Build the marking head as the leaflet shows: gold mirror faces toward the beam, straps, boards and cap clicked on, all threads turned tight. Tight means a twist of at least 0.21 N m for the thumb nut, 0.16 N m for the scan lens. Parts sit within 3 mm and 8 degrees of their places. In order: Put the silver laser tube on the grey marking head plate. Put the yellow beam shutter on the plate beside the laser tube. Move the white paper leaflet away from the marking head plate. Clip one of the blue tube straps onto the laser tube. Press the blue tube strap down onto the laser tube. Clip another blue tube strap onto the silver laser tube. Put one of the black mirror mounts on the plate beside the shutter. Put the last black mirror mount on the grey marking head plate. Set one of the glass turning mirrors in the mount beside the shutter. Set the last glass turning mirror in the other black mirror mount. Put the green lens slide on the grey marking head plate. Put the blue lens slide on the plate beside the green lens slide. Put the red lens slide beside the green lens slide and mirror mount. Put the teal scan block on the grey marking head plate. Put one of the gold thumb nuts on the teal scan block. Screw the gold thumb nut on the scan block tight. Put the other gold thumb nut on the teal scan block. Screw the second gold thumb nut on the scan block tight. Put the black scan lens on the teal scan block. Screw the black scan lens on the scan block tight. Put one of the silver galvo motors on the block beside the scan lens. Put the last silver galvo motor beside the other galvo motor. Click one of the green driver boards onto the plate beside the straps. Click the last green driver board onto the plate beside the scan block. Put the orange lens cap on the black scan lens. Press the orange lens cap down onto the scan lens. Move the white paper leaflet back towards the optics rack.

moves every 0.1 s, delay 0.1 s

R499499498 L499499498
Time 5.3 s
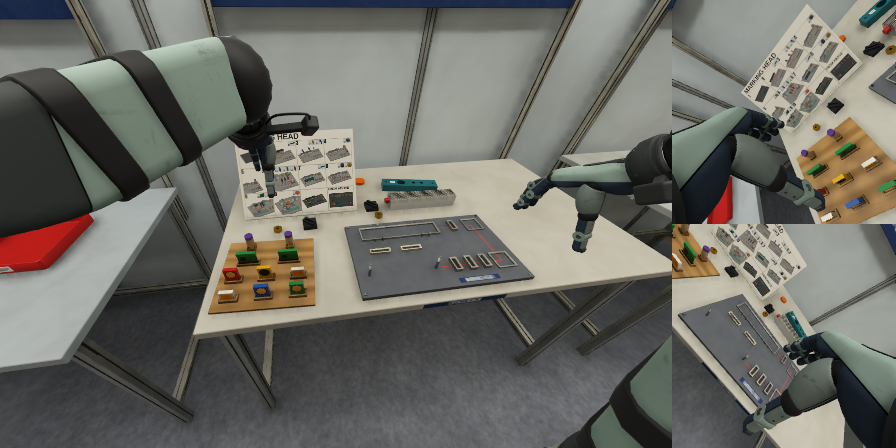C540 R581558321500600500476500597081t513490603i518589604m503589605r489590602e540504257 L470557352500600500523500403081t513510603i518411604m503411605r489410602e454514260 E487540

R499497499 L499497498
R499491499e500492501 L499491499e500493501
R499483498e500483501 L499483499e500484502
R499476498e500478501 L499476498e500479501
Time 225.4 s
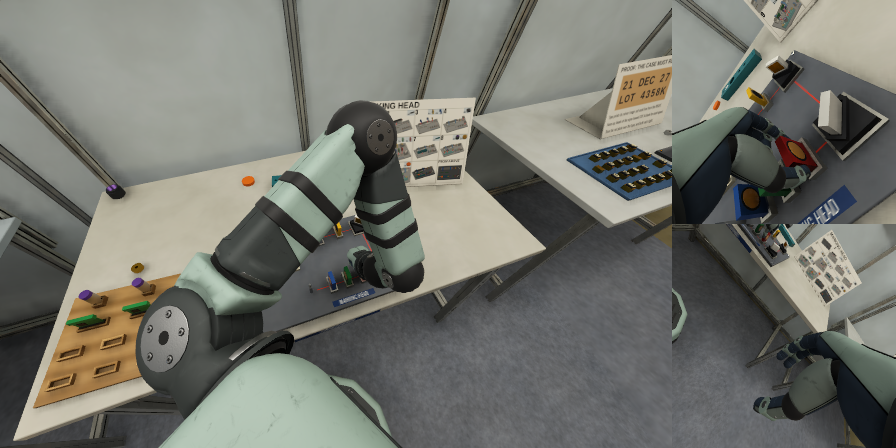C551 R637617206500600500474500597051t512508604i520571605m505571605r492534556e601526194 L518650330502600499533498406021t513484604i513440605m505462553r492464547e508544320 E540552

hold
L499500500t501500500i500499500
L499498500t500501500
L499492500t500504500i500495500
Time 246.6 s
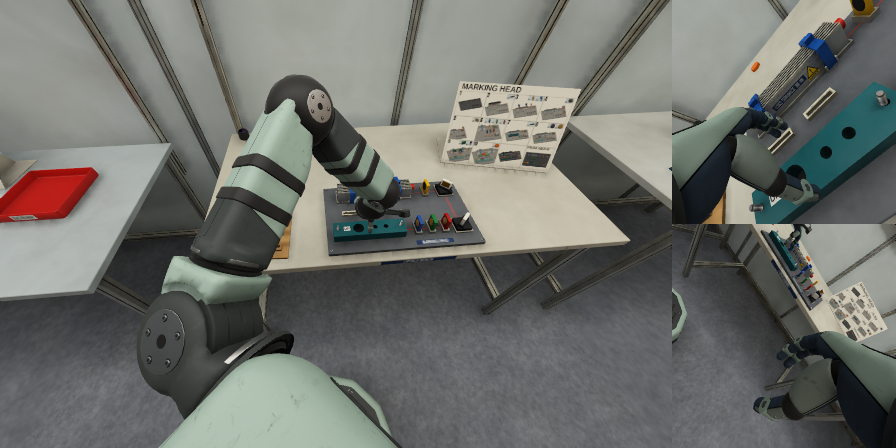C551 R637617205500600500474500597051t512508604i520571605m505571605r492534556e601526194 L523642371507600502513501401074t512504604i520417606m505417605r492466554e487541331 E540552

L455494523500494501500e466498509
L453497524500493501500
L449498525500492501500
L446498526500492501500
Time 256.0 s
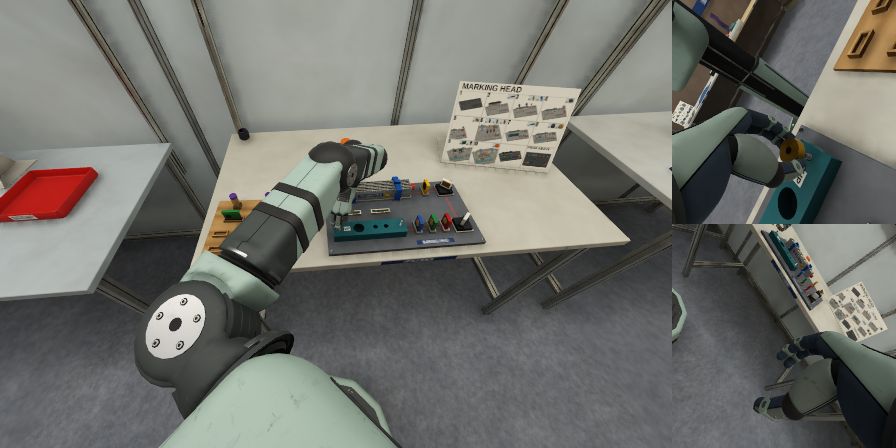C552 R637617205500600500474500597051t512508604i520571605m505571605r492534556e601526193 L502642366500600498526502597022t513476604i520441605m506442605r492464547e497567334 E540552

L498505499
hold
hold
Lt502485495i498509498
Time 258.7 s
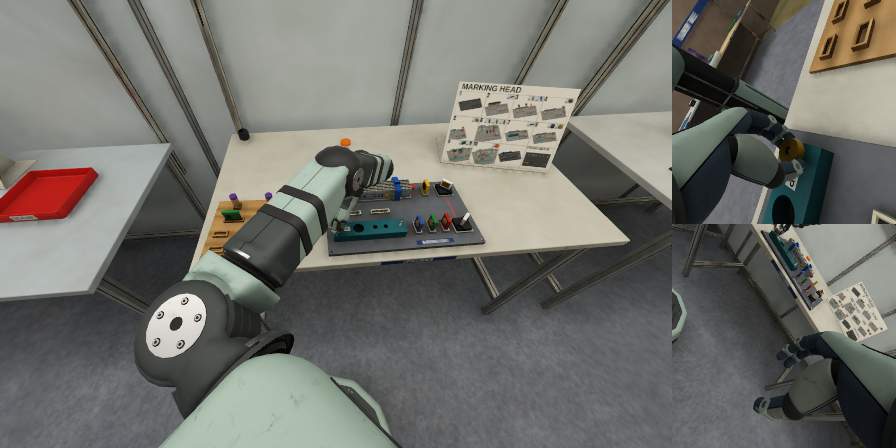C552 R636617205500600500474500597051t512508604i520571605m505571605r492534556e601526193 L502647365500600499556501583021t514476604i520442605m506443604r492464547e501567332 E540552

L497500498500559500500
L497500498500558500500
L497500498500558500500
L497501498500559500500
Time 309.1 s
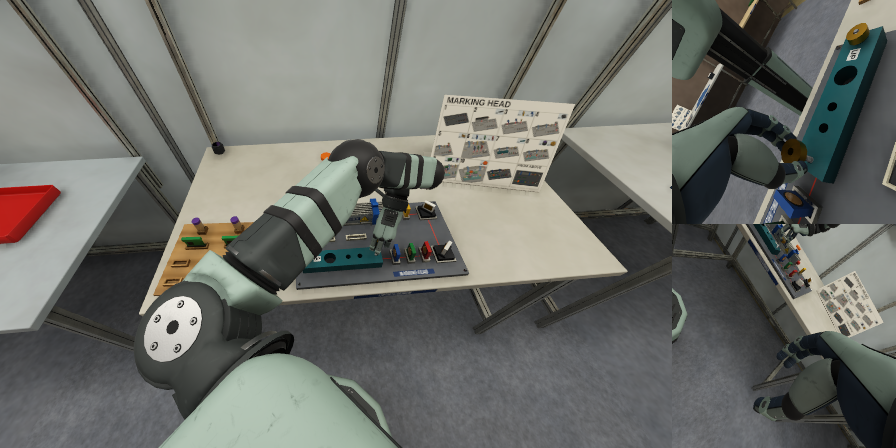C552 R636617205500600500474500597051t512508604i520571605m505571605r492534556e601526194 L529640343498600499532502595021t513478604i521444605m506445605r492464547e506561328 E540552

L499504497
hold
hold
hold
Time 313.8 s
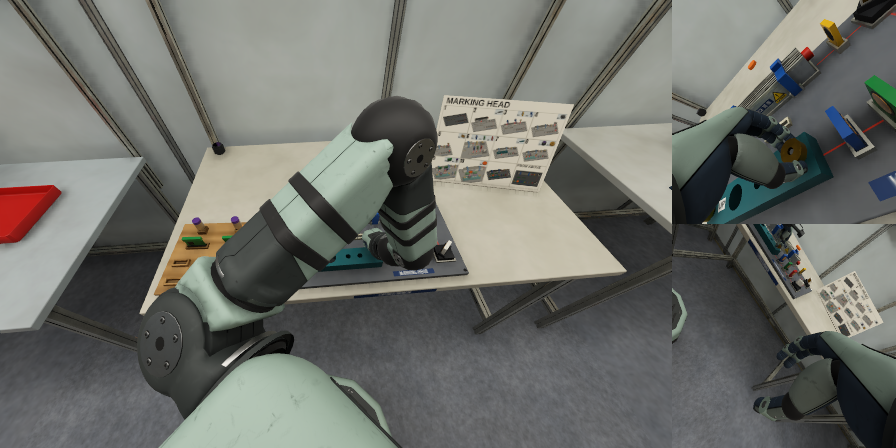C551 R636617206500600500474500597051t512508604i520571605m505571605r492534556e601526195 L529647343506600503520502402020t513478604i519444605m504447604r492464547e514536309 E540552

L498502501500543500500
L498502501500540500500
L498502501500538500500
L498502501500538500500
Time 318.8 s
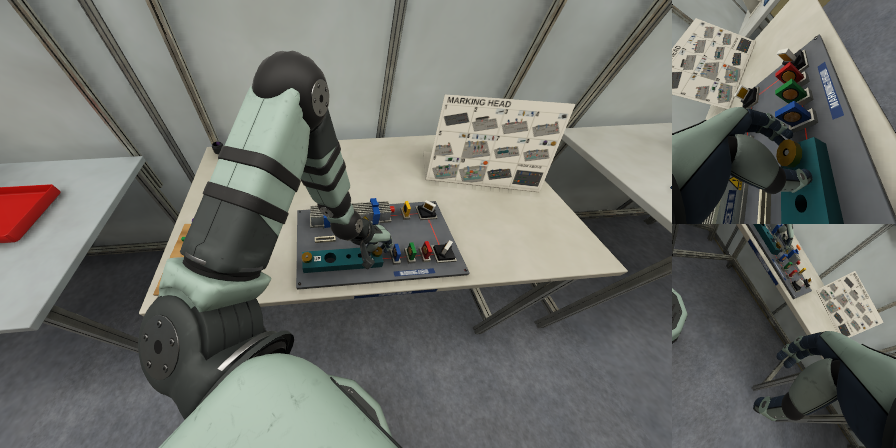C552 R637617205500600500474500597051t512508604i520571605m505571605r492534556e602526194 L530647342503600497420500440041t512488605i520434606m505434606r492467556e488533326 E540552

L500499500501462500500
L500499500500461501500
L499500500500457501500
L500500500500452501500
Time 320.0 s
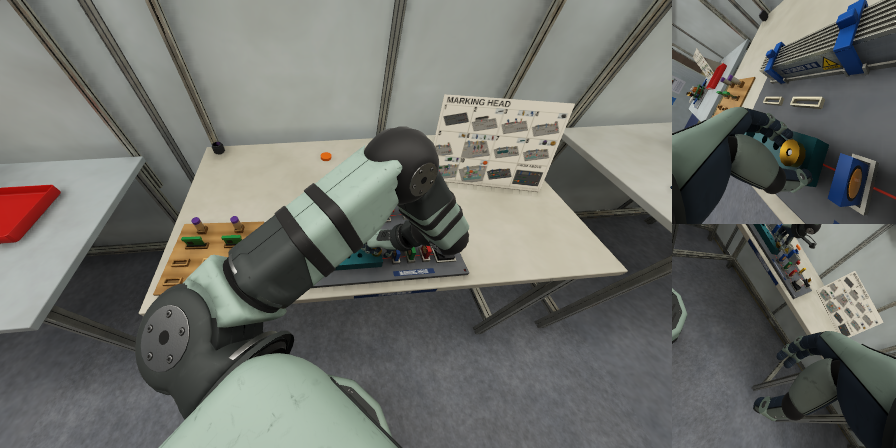C551 R636617206500600500474500597051t512508604i520571605m505571605r492534556e601526194 L529647343500600502595500468041t512488605i520434606m505434606r492467556e519548310 E540552

L499501499499442500500
L499500499499442499500e492526518
L498499499499442499500
L497499500499443499500e468510533
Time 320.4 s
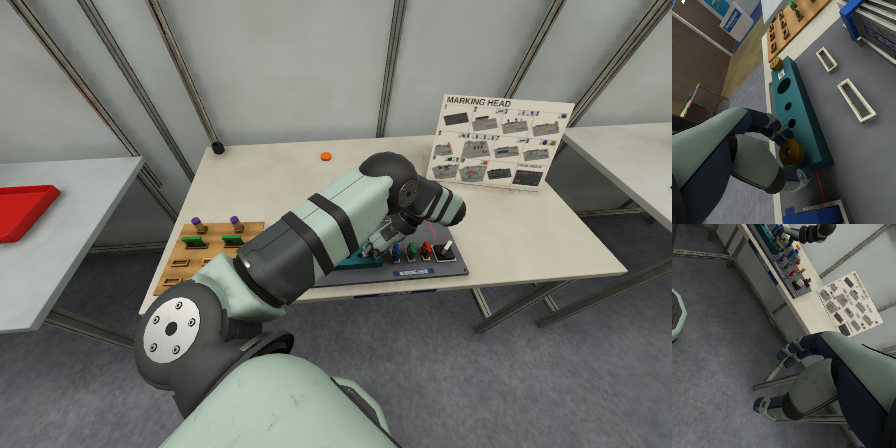C552 R636617205500600500474500597051t512508604i520571605m505571605r492534556e601526194 L529647343499600501586500551041t512488605i520434606m505434606r492467556e517560318 E540552

L497500500499452500500
L498499500500464500500e467505526
L499499499500479499500
L499499498500492499500
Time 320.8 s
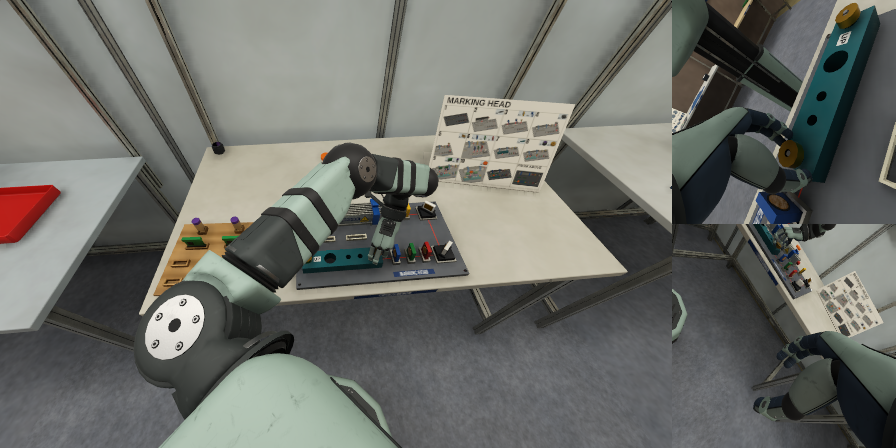C552 R636617205500600500474500597051t512508604i520571605m505571605r492534556e602526193 L529648343499600500533500595041t512488605i520434606m505434606r492467556e503564330 E540552

hold
hold
hold
hold
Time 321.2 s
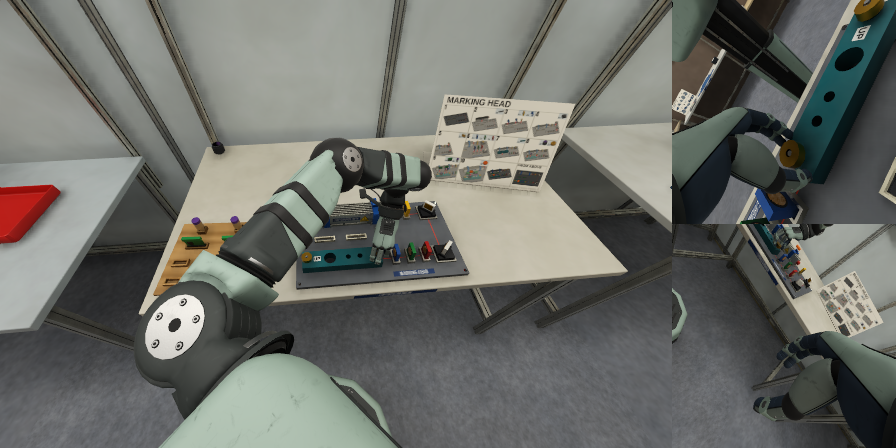C552 R637617205500600500474500597051t512508604i520571605m505571605r492534556e601526194 L529647343500600500526500597041t512488605i520434606m505434606r492467556e500564332 E540552

hold
hold
L498500499
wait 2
Lt500499500i500502500m500502500
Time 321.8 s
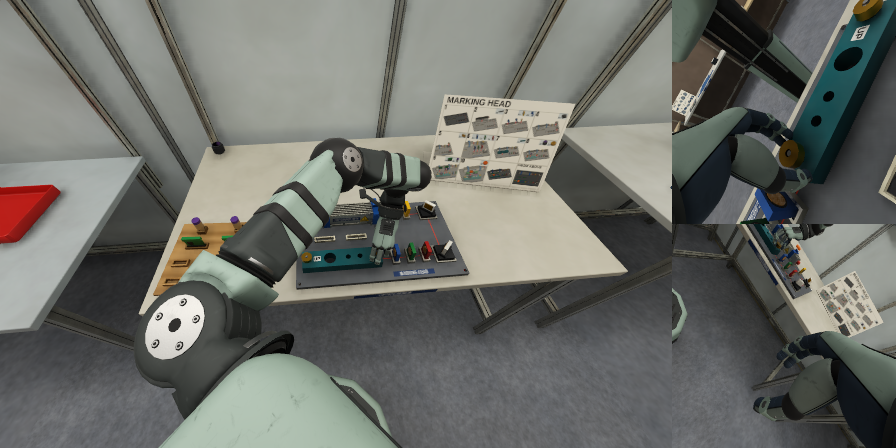C552 R637617205500600500474500597051t512508604i520571605m505571605r492534556e601526193 L529647343500600500526500597041t512488605i520434606m505434606r492467556e500564332 E540552

Lt500495500i500505500m500505500
Li500506500m500506500
Lt500495500i500506500m500506500
Lt500495500i500506500m500506500
Lt500495500i500506500m500506500
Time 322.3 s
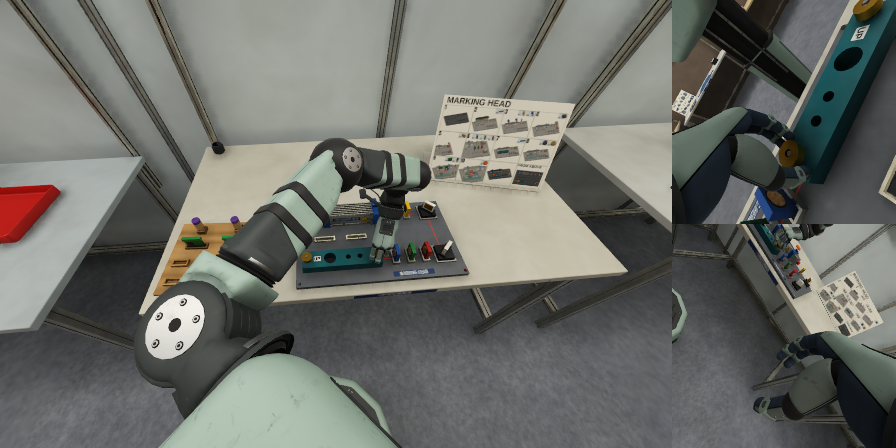C552 R637617205500600500474500597051t512508604i520571605m505571605r492534556e601526193 L529647343500600500526500597031t513483605i520440606m505440606r492467556e500564332 E540552

Lt500495500i500506500m500506500
Lt500498499i499503499m500502499
Lt501489497i499506498m500506497r500499499
Lt502479494i498510497m499510496r500500497
Lt502475492i498512496m499512495
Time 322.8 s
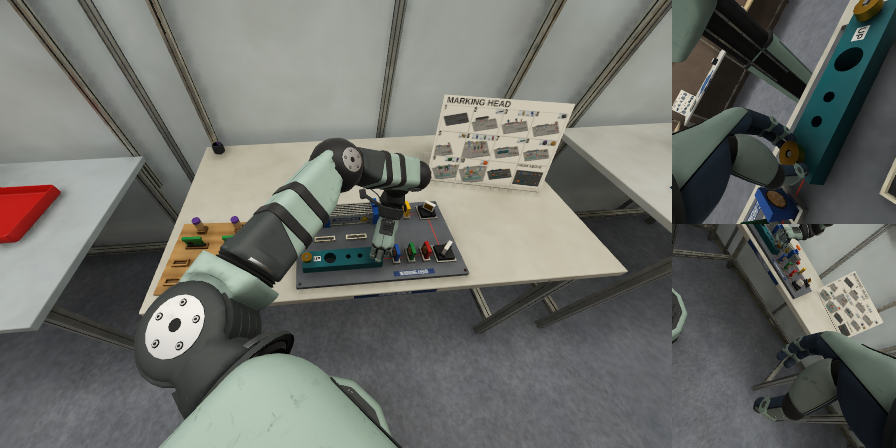C551 R637617205500600500474500597051t512508604i520571605m505571605r492534556e601526194 L529647343500600500526500597023t513480604i520444606m505444606r492466555e500564333 E540552

Lt502477492r500500498
L499499499500501500500t502477492i498513496m500513495r500500498
L499499499500510500500r500500498
L499499499500521500500r500500498
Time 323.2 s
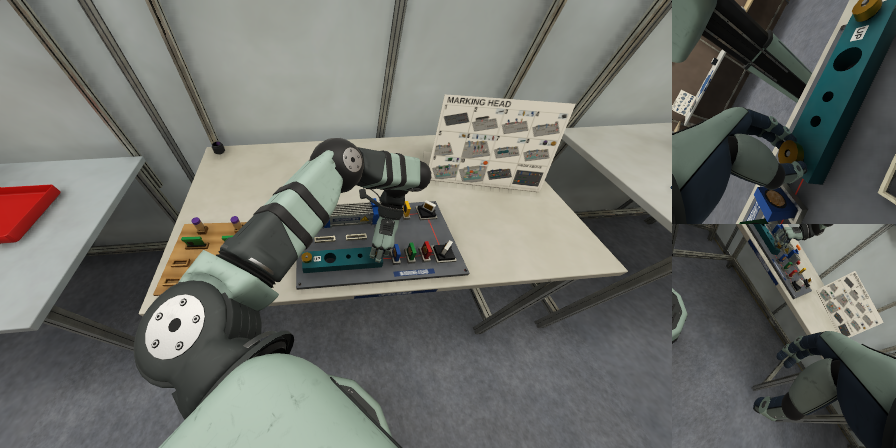C552 R637617205500600500474500597051t512508604i520571605m505571605r492534556e601526193 L529647343500600500526500596021t513478604i520445605m505444606r492466552e500564332 E540552

L499499499501537500500
L499499499501550499500r500500498
L499499499500557500500
L499499500500559500500
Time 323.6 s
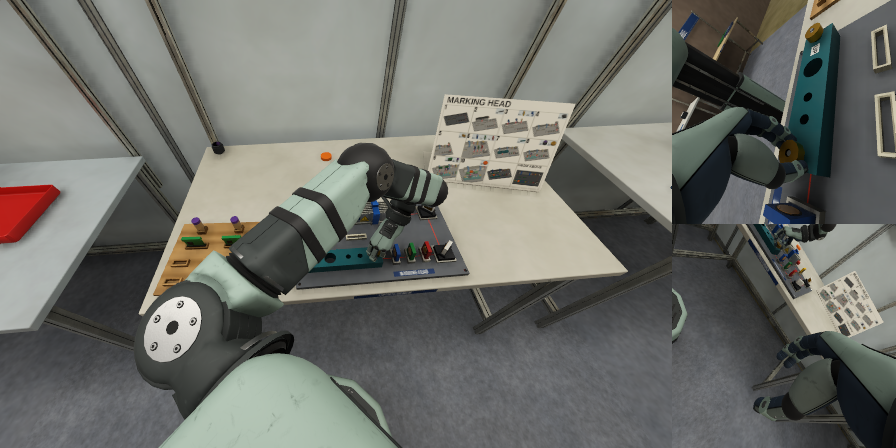C552 R637617205500600500474500597051t512508604i520571605m505571605r492534556e601526193 L529647343500600500569500572021t514478604i520445605m505444605r492466550e512560322 E540552

L499499500500559500500t499477492r500499498
L499499500500559500500
L498499499500559500500
L498499499500558499500e496475490
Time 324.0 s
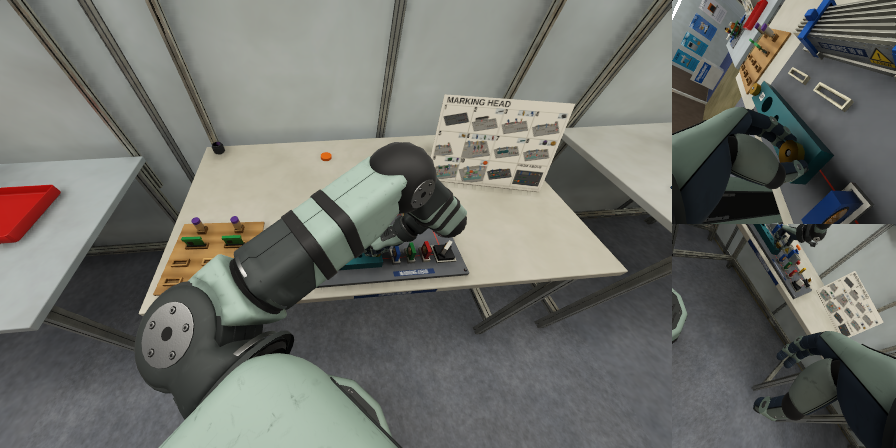C551 R636617205500600500474500597051t512508604i520571605m505571605r492534556e601526194 L529647343499600500600501494021t514478604i520445605m505444606r492465548e520550309 E540552

L498499499500558499500t499477492r500499499e488479503
L498499500500559500500
L498499500500559500500e489480499
L499499499500559499500
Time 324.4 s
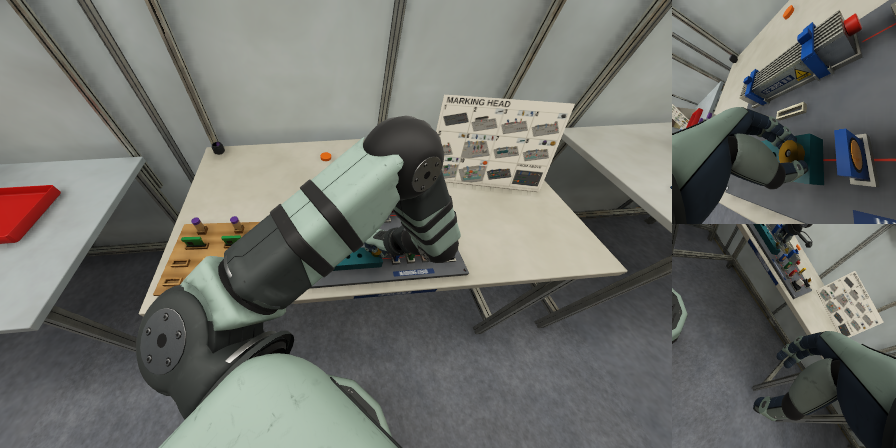C552 R636617205500600500474500597051t512508604i520571605m505571605r492534556e601526194 L529648343499600500561500421021t514479604i520446605m505445605r492465547e517540307 E540552

L499499499500556499500
L498499499500553499500
L498499499500549499500
L498499499500544499500
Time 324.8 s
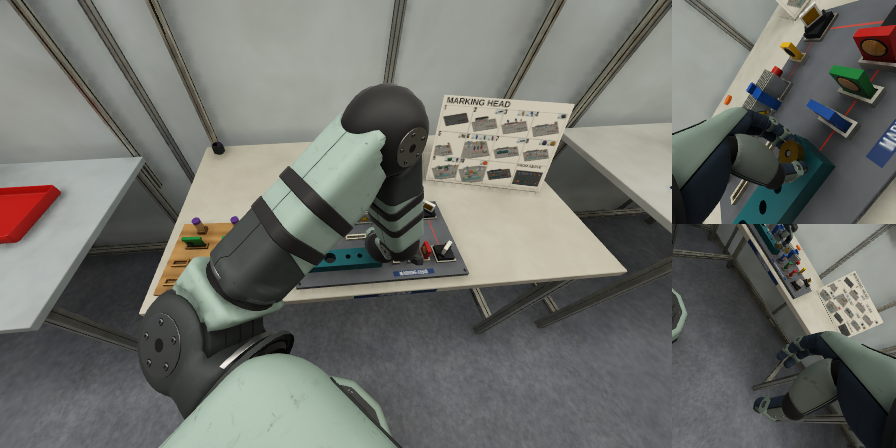C551 R636617206500600500474500597051t512508604i520571605m505571605r492534556e601526194 L530648343499600500484500401021t513478604i520445605m505445606r492464546e510534310 E540552

L499499499500540499500
L499499499499539500500
L498499499499540500500
L498499499499541499500
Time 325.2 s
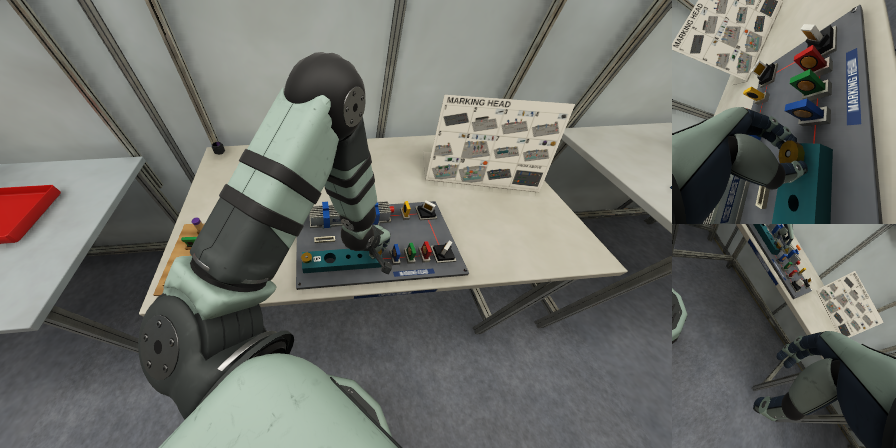C552 R636617205500600500474500597051t512508604i520571605m505571605r492534556e601526194 L530648343499600500430499428021t513478604i520446605m505444606r492464546e494531321 E540552

L498500499499545499500
L498500499499552499500
L499500500500557499500
L499500500500559499500
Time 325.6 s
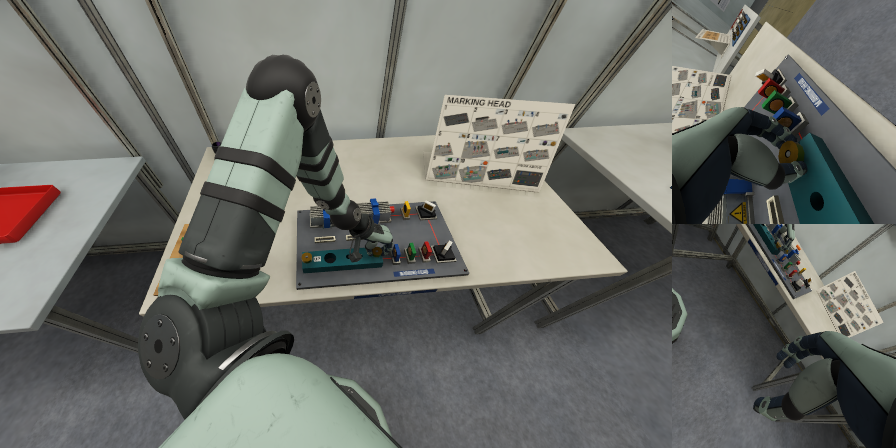C552 R637617205500600500474500597051t512508604i520571605m505571605r492534556e602526193 L530648342499600500401499487021t513478604i520446605m505444606r492464546e483535330 E540552

L499499500499559499500
L499499500499559500500
L499500500500559500500
L499500500500559500500
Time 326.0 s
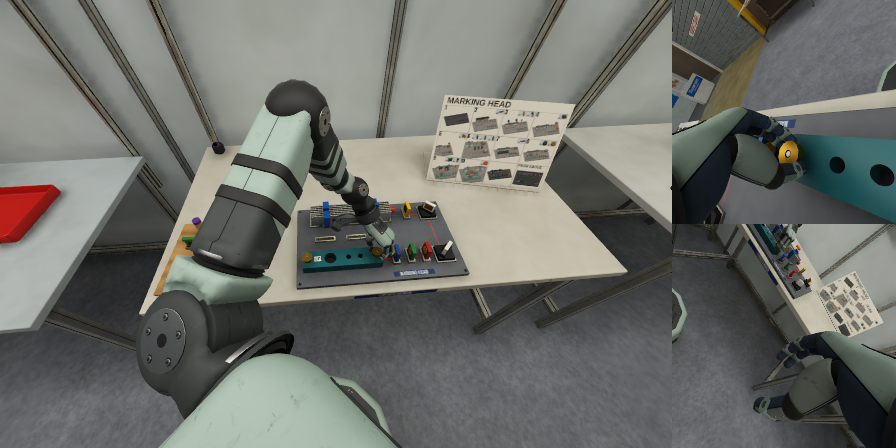C552 R637617205500600500474500597051t512508604i520571605m505571605r492534556e602526193 L530648342500600500425500566021t513478604i520446605m505444606r492464546e488544332 E540552

L499500500500559500500
L499500500500559500500
L499500500500558500500
L499500500500559500500
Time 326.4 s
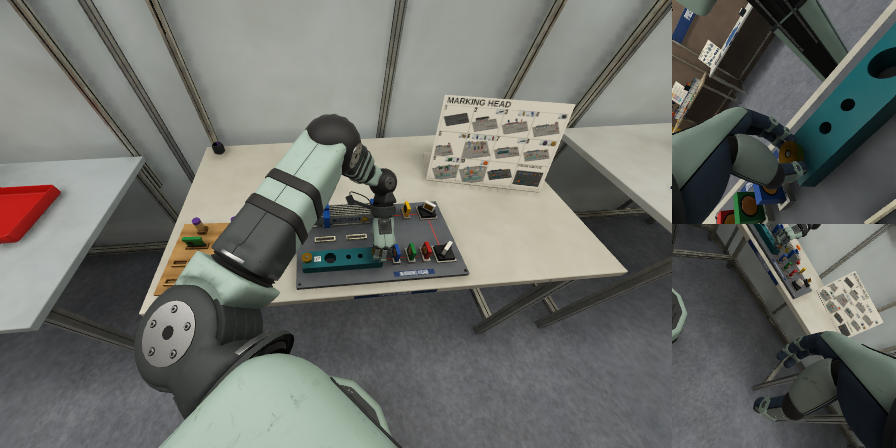C552 R637617205500600500474500597051t512508604i520571605m505571605r492534556e602526193 L529648342500600500502500600021t513478604i520446605m505444606r492464546e500555330 E540552

L499500499500552500500
L499500499500540501500
L499500499500524500500
L499499499500510500500
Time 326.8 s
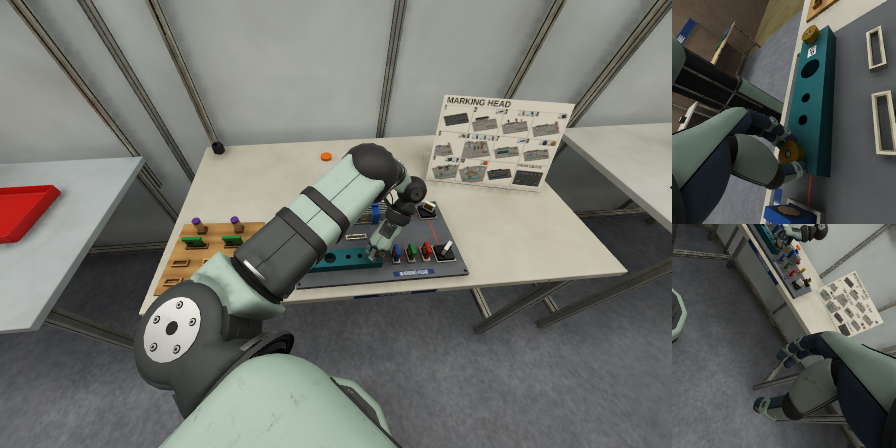C552 R637617205500600500474500597051t512508604i520571605m505571605r492534556e601526193 L529648343500600500568500573021t513478604i520446605m505444606r492464546e513560322 E540552

hold
Lt499477492
Li498511497
Lt499489498i499505499m500506498
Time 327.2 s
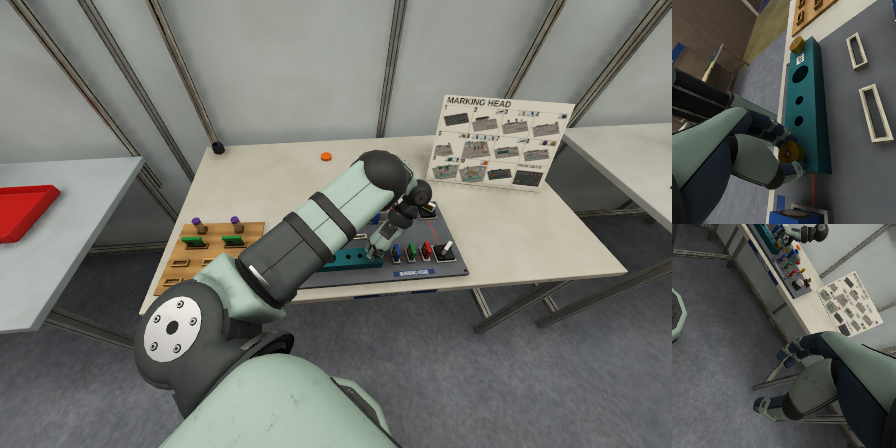C552 R637617205500600500474500597051t512508604i520571605m505571605r492534556e602526193 L529648343500600500575500567021t513478604i520446605m505444606r492464546e515561319 E540552

L499500499t501500500i500500499m500501500
Lt500501500i500499500m500499500
hold
Lt499500500m500499500
Lt500501500i500499500m500499500
L498500500500493500500t500505499i499495499m500495499r500500501
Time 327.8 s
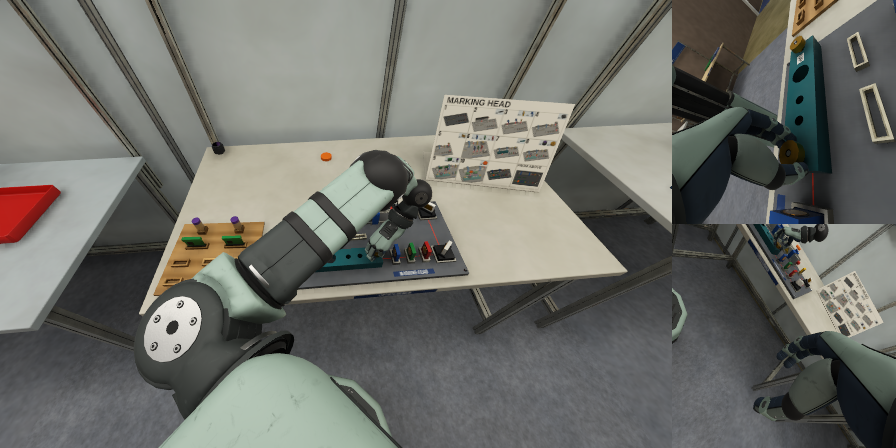C552 R637617205500600500474500597051t512508604i520571605m505571605r492534556e601526194 L529648343500600500575500567025t513480605i521443606m505442606r492464546e515561320 E540552

L497499500500481500500t500508500i499490499m500492499r500501504
L497499500500466500500i499489499r500501505
L497500500500452499500t500503500i500494500r500500505
L498499500500444499500i500499500r500501505
